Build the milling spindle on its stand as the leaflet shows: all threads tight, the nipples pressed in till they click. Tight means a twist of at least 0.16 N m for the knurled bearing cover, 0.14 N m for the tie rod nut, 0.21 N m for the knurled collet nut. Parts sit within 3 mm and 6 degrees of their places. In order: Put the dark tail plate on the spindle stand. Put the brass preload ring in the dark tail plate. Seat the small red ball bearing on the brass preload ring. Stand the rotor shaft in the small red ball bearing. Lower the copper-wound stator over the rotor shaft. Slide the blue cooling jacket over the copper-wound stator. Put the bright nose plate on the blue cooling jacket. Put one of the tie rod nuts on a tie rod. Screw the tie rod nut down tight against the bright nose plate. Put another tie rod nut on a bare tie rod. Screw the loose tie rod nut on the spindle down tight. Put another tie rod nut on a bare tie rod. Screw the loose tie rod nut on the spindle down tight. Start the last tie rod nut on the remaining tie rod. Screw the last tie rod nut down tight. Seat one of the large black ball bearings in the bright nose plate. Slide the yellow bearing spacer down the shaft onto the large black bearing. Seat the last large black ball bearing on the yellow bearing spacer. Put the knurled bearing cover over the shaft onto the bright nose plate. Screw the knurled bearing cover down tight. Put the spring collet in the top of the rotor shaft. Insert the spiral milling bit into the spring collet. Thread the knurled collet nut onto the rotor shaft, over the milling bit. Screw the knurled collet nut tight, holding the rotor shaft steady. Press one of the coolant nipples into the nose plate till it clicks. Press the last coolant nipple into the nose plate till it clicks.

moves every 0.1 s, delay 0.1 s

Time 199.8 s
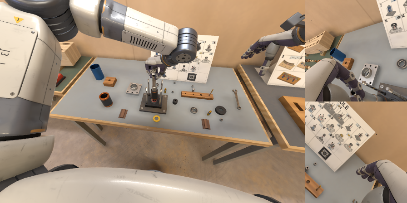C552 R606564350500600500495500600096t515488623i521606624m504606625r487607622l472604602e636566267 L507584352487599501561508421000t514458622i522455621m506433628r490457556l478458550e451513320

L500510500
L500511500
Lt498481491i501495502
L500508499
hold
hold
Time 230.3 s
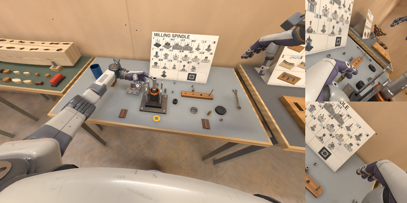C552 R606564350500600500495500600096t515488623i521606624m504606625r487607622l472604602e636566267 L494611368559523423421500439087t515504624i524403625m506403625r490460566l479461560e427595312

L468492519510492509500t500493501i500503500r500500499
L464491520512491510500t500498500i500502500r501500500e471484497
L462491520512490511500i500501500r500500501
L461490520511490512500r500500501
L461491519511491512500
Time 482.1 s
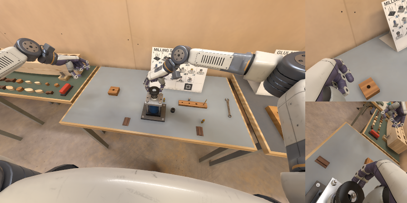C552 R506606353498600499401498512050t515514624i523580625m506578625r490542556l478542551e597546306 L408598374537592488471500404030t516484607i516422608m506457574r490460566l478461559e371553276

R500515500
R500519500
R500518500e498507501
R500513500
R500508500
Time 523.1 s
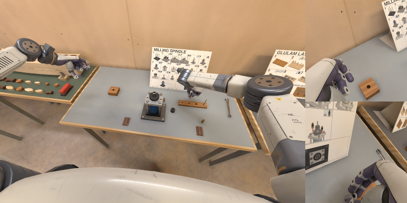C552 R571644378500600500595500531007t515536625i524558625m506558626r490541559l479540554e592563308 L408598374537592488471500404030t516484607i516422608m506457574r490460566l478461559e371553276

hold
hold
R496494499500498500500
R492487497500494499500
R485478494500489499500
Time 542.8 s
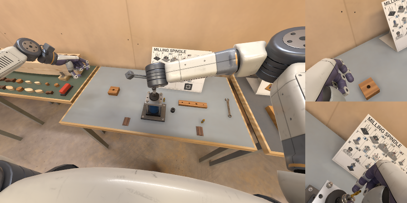C552 R507604352500600509512491599007t515531624i515563625m507543574r490540566l479539559e583534310 L408597374537592488471500404030t516484607i516422608m506457574r490460566l478461559e371553276

R500498500
R500495500
R500491500
R500487500
R500482500e500487497
R500478500
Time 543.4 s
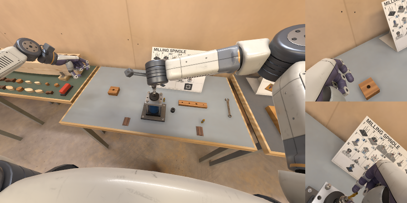C552 R507600352500600509512491599007t515531624i515563625m507543574r490540566l479539560e583533309 L408597374537592488471500404030t516484607i516422608m506457574r490460566l478461559e371553276

R500480500
R500485500
R500493500
hold
R500500500
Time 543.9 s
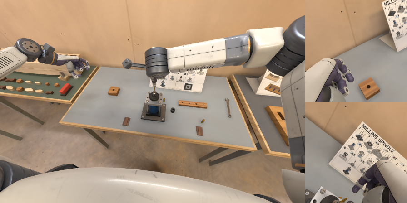C552 R507592352500600509512491599007t515531624i515563625m507543574r490540566l479539560e584528308 L408598374537592488471500404030t516484607i516422608m506457574r490460566l478461559e371553276

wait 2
Rt500495501i500506502m499500504
Rt499483503i502520503m498505523
Rt500468501i505531501m498527543
Rt500466498i504529498m501552543
Rt501474496i505522496m502551525
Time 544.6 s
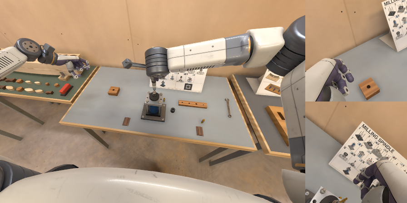C552 R507592352500600509512491599051t515507627i519589628m506558611r490540566l479539560e584528308 L408598374537592488471500404030t516484607i516422608m506457574r490460566l478461559e371553276

Rt500486497i504512497m501535507
Rm500517500
hold
hold
Rm500501500
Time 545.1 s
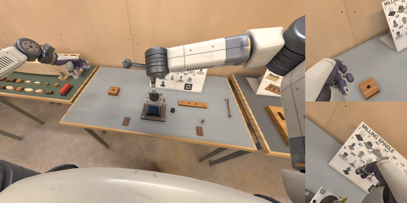C552 R507592352500600509512491599096t515488623i523605624m506606625r490540566l479539560e584528308 L408598374537592488471500404030t516484607i516422608m506457574r490460566l478461559e371553276

Rt500508501i500494501m500495500
R505500500500499500500t500517501i500486501m500488500
R511502501500497500500i500486500m500488500
R520510502499495500500t500513500i500489500m500488500
R527520502498493500500t500514500i500489500m500488500
R531530502498492500500t500514500i500488500m500488500e532514490
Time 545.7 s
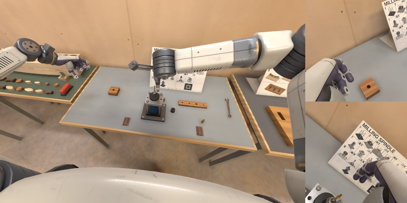C552 R512595352500600508507492599067t515507624i523588625m506591625r490540566l479539560e589529307 L408598374537592488471500404030t516484607i516422608m506457574r490460566l478461559e371553276

R531537503499491500500t500507500i500489500m500488500e529517490
R529542502498491500500t500503500i500495500m500493500
R527543502498491500500t500502500i500496500m500495500
R525544502498491500500m500496500
R524545502498491500500t500504499i500496499m500497499e516522492
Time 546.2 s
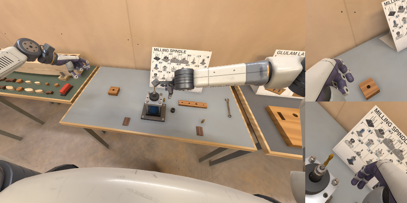C552 R527615353499600504491495599043t515518624i523575625m506577625r490540566l479539560e604539302 L408598374537592488471500404030t516484607i516422608m506457574r490460566l478461559e371553276

R521546502498491500500t500501500i500499500m500499500e513521493
R518547501499491500500t500505500i500497500m500498500r500500499e509523495
R515546501499491499500t500499501i500501501m500500501r499500500
R511543501499492499500
R507535500499494500500
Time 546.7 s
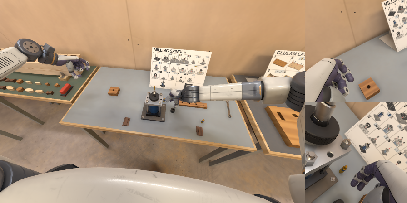C552 R537640354500600501474499597037t515521624i523573626m506574626r490540566l479539560e610552299 L408598374537592489471500404030t516484607i516422608m506457574r490460566l478461559e371553276

R504524500499496500500t500499500
R502511500
R500504500
hold
hold
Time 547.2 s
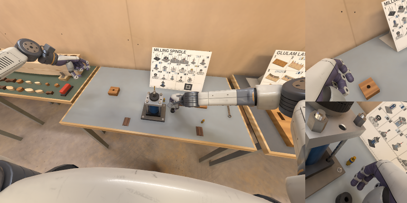C552 R539649354500600500470500595040t515519625i523574626m506574626r490540566l479539560e610558298 L408598374537592488471500404030t516484607i516422608m506457574r490460566l478461559e371553276

R500505500
R500512500
R499517501e496509502
R499519501e495512502
R499515500e498510500
R500509500e500506499
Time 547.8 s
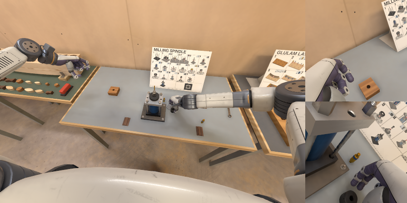C552 R538654354500600500470500595040t515519625i523574626m506574626r490540566l479539560e609562299 L408598374537592488471500404030t516484607i516422608m506457574r490460566l478461559e371553276

Re500500500
hold
R500500500
hold
hold
hold
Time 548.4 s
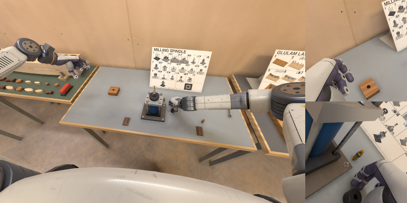C552 R538657354500600500470500595040t515519625i523574626m506574626r490540566l479539560e608563299 L408598374537592488471500404030t516484607i516422608m506457574r490460566l478461559e371553276

Rt500506500i500493500m500494500
hold
Rt500506500i500493500m500494500
Rt500505500i500493500m500494500
Rt500505500i500493500m500494500
Rt500500499i500497499m500494499
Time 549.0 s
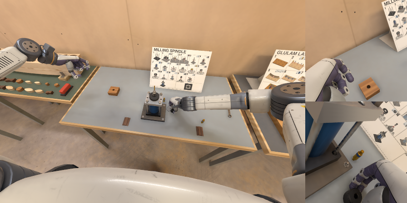C552 R538657354500600500470500595025t515526625i524565626m506566626r490540566l479539560e608563299 L408598374537592488471500404030t516484607i516422608m506457574r490460566l478461559e371553276

Rt500505499i500496499m500498499
Rt501512497i499494498m500497498r500500498l500500498
Rt501517496i499493498m500496498r500500497l501500497
Rt501515497m500495498
Rt501514497i499492498m500494498r500500497l501501497
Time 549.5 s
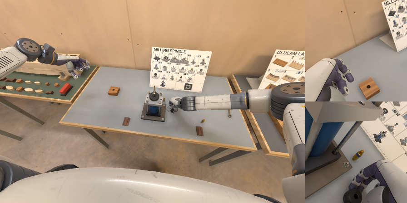C552 R538657354500600500470500595022t515527624i524563626m506565626r490540564l479539557e608563299 L408598374537592488471500404030t516484607i516422608m506457574r490460566l478461559e371553276

Rr500500497
Rt502514496l501500498
Rr500501497l500500498
R500498500
R500496500r500501497l500501498
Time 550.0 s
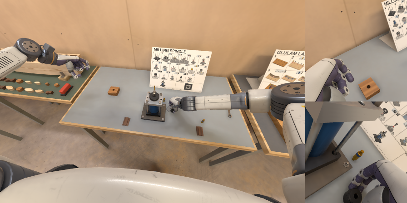C552 R538657354500600500470500595022t515527624i524563626m506565626r490540559l479540554e608563299 L408598374537592488471500404030t516484607i516422608m506457574r490460566l478461559e371553276

R500490500
R500482500
R500478500i498491497r500501498l500501499
R500479500t501514496m500493497
R500486500t501515496i498490497r500501499l500501499
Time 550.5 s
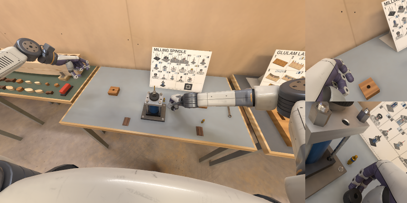C552 R538649354500600500470500595022t515527624i524563626m506564626r490542557l478541552e610559298 L408598374537592488471500404030t516484607i516422608m506457574r490460566l478461559e371553276

Ri499491497r500502499
hold
hold
R499492500500498500500e501491500
R498482500500497500500e500483501
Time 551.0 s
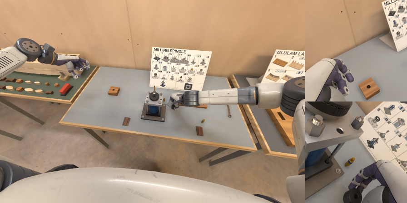C552 R538647354500600500469500595022t515527624i524563626m506564625r490543556l478542551e611557298 L408598374537592488471500404030t516484607i516422608m506457574r490460566l478461559e371553276

R496468500500496500500e503474499 Le500501500
R494460499500495501500e503469497
R490453500500493501500
R487451499500492500500
R482450499500493500500
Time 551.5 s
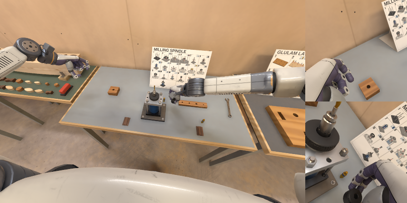C552 R535627354499600500460499592022t515527624i524563626m506564625r490543556l478542551e611543297 L408597374537592488471500404030t516484607i516422608m506457574r490460566l478461559e371553276

R479451499500493500500e491465499
R476454499499492500500e488466500
R473456498499492500500e485470501
R469458498500493501500e483475502
R467462499500493501500
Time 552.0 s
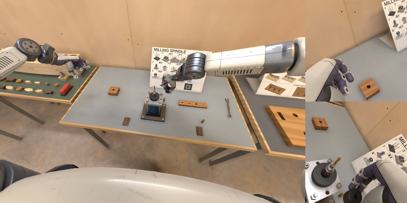C552 R523603353499600500448500586022t515527624i524563626m506564625r490543556l478542551e606526297 L408598374537592488471500404030t516484607i516422608m506457574r490460566l478461559e371553276

R465470499500493501500t502516496
R466480498500494500500
R474490498500495500500
R482498499
R492502500500498501500
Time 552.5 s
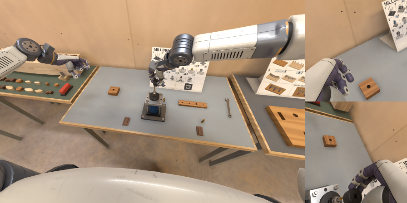C552 R507591352499600500439499579022t515527624i524563626m506564625r490543556l478542551e596520300 L408598374537592488471500404030t516484607i516422608m506457574r490460566l478461559e371553276

hold
hold
hold
R500502500500500499500e497496500
R500506500500500498500
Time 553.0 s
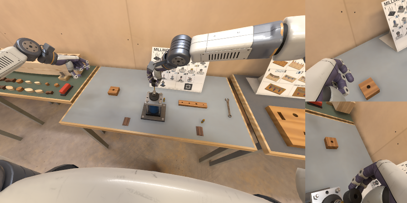C552 R506592352498600500438499579022t515527624i524563626m506564625r490543556l478542551e595521301 L408597374537592488471500404030t516484607i516422608m506457574r490460566l478461559e371553276

R500510500
R501515499
R501520500
R500523500
R500520500
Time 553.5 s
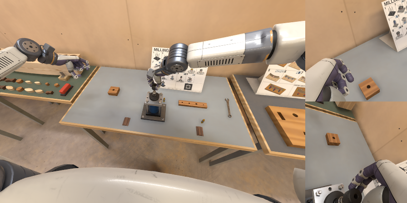C552 R506600352500600500438500579022t515527624i524563626m506564625r490543556l478542551e594523303 L408598374537592488471500404030t516484607i516422608m506457574r490460566l478461559e371553276

R500515500
R500511500
R500509500e497502502
R500507500
R500505500
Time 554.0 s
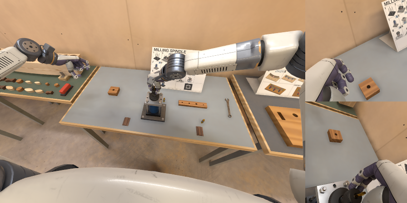C552 R506607352500600500438500579022t515527624i524563626m506564625r490543556l478542551e593527304 L408598374537592488471500404030t516484607i516422608m506457574r490460566l478461559e371554276

hold
R500501500500504500500
R500501499500521499500e501519505
R500501500500540499500e493526510
R501501501500551500500t503516496i498491497m500494498
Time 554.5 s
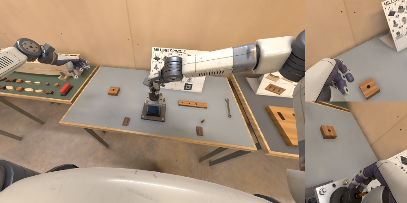C552 R506608352500600500455500589022t515527624i524563626m506564625r490543556l478542551e592530306 L408598374537592488471500404030t516484607i516422608m506457574r490460566l478461559e371553277

R500501501500552500500
R500500500501535499500
R500500499501514499500
hold
hold
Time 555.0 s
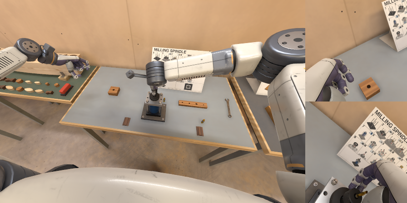C552 R506608352500600501512499599022t515527624i524563626m506564625r490543556l478542551e582535310 L408598374537592488471500404030t516484607i516422608m506457574r490460566l478461559e371553276

hold
hold
Lt500500501i500500501
Lt501504507i499495508
Lt503512514i498484515
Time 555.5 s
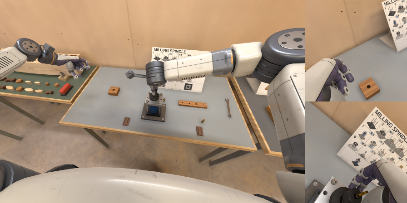C552 R506608352500600501512499599022t516527624i524563626m506564625r490543556l478542551e582535310 L408598374537592488471500404030t516484608i516421609m506457574r490460566l478461559e371554276

Lt499521515i499480514
Lt496522508i500481506
Lt498516502i501490501
hold
Lt500503500
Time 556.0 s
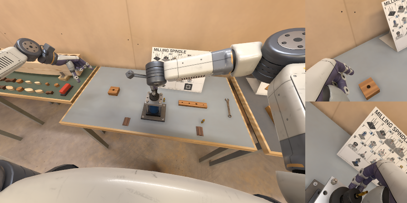C552 R506608352500600500512499599022t516527624i524563626m506564625r490543556l478542551e582535310 L408598374537592488471500404071t515511623i515395624m506457574r490460566l478461559e371554276

hold
Rt502509498i499495499m500497499 L503500499500500499500t499488501i500510501
Rt500501500i500499500m500499500 L511501498499499497500t500486501i500512501
Rt500498500i500502500m500502500 L522502496498497494500t500486501i500513500
Rt500496500i500504500m500504500 L534502494497495490500i500512500
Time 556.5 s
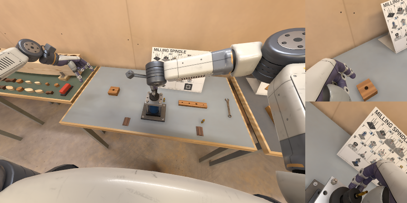C552 R506608352500600501512499599024t516526625i524564626m506565626r490543556l478542551e582535310 L411598374540591488472500404054t515500626i515407625m506457574r490460566l478461559e371554276

R495501498t500496500i500504500m500505500 L543501491497494487500t500494499i500513500
R485500494499501500500e485498503 L548500489497493485500t500490500i500513500
R490500491t500499500i500504500r500499502l500499501e492495501 L549499486497493484500t500489500i500512500
R515499491500500500500m500499499 L549498484497493484500t500490500i500505500
R532500499t500501500 L549496481497493484500t500491500i500504500
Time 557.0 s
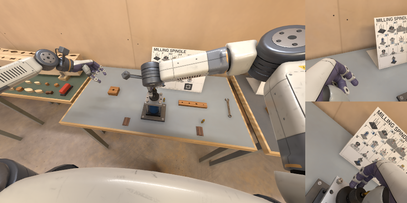C552 R503608350500600500513500599036t516522625i524570626m507575627r490543557l478541552e578534311 L435598368562577489483500401031t515487625i515426625m506457574r490460566l478461559e370555274

R526501512m499493498l500500501 L551495479498493484500t500499500i500505500e497497495
R503501519i499496499m500498500 L549496478498493484500t501489498i502516497m500500498r500500498l500499499
R474500517r500498503l501500502 L546499478499493484500t500498500i500502500m500499500r500501500l501500500
R463500508r500498504e466503509 L538504480499494486500t500498500i499496500m500500501r500500501
R474499499t505504500l501498503e478500505 L527505485499496489500m500500501r500500501l500500501
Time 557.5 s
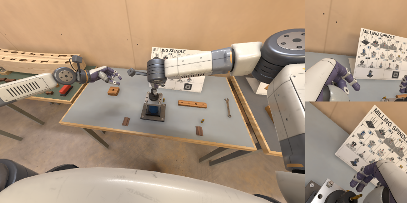C552 R505608355500600499512501599039t509516625i524570625m506570625r490541559l478541553e581535311 L461595358582557497496500400017t515478624i516434625m506456574r490460565l479461559e369555272

R491500494t505507499r500500502l501498503e493498501 L518505491499497492500
R500500490t501502500r500500502l500499504 L516506493500497495500
R501500489r500500503l500500502 L517505493500498495500
R498501488t499500500 L516506492500498494500
R501501491r500500502l500500501 L514509493500498494500
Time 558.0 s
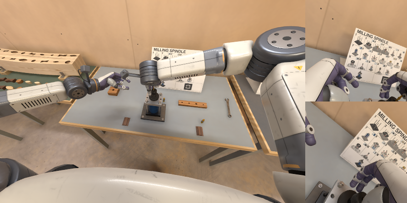C552 R501608352500600500512500599032t516523625i524570625m507570625r490541564l478539558e576535312 L471598353589546500500500400021t515478624i515429625m506457574r490460566l478461560e370557274

R511500494 L513513495500497494500
R521500496 L514513496500497494500e505530498
R526501496 L515515496500497494500e507533497
R524501497m498493498 L515514496501497494500e508535495
R516500508 L513516496500497493500
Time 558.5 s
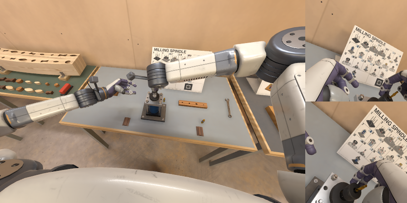C552 R508608349500600500512500599034t515523624i525575626m507571626r490541565l478539559e583534310 L479604351593536505505500400021t515478624i515429625m506457574r490460566l478461560e372572273

R505500519i498494499m500499500 L510516498500497494500
R483500520i499498500m501501500e481502506 L505511500500498496500
R465501510r500500501e466501509
R468500493i500501500m500501500l501500501e473498506
R485500482t509508500
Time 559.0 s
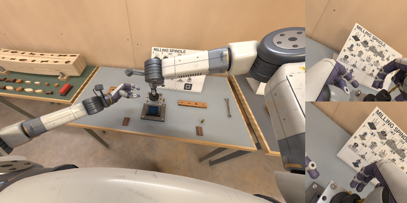C552 R502608355500600499512501599036t511518625i523570625m507570625r490541565l478539559e579535311 L483609351595529508508500400021t515478624i515429625m506457574r490460566l478461560e376586270

R515500482t503503500 L500501500
R536499490t500501500
R534501506
R514501518i499496500
R483500519i500498500e481501506
